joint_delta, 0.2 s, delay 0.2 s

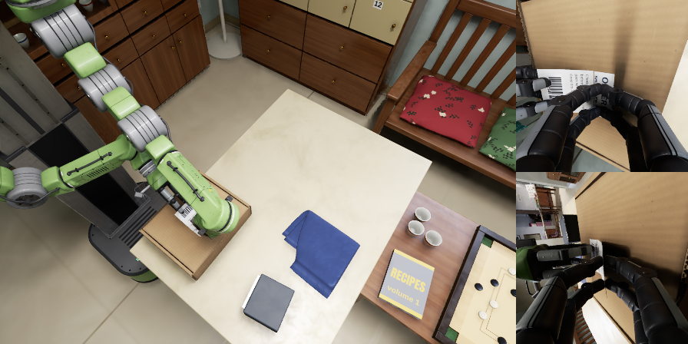R joints -64 -12 32 77 100 91 45, 451 114 109, 84 -6 -54, -54 4 -84, 0, tips 18 -4 146, 18 8 146, -18 11 145, -18 -3 144. L joints -9 39 30 14 55 -136 -119, 541 111 88, -42 0 -91, 91 2 -42, 0, tips 18 3 145, 18 -6 147, -18 -6 147, -18 3 146. Torso joints 746. Base. Camera 904 -46 995, -33 40 -86, 80 61 -2

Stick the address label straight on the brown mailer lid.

R500501502500499504496500t500499500i500501500m500501500r500499500 L500502490503496507496500t500482490i500533479m500534478r500470480 B500500500
